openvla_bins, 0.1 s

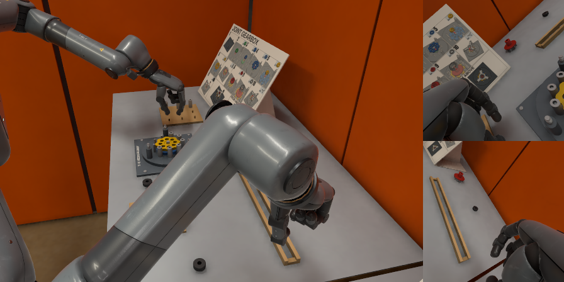R 127 138 537, 0 86 52, 68 -38 63, 15, tips 17 24 108, 26 68 109, 6 44 75, -13 40 67. L -123 -99 1090, 3 85 53, -99 8 -7, 8, tips 16 -29 123, 25 -64 125, 6 -44 75, -13 -40 66. Base. Camera 559, 0 -85 -52

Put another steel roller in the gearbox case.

128 128 128 128 128 128 40 128 128 128 128 128 128 128 128 128 128 128 128 122 118 146 128 132 131 23 128 128 128 128 128 128 128 128 128 128 128 128 128 128 128
